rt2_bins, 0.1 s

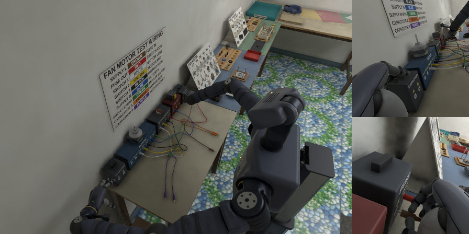R 585 -656 43, 40 -25 -88, -11 -97 23, 0, tips 17 34 106, 19 56 108, 7 44 67, -10 42 60, -22 40 54. L 638 241 153, -16 -58 -80, -44 76 -47, 96, tips 15 12 123, 21 -106 124, 4 -106 125, -13 -107 122, -28 -104 102. Camera 188 613 1166, 25 -66 -70, -93 -37 1

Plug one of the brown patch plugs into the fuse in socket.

0 128 128 128 128 128 128 255 128 128 128 128 128 128 128 128 128 128 129 128 128 128 127 128 128 128 128 128 128 0 128 128 128 128 128 128 128 128 128 128 128 128 128 128 128
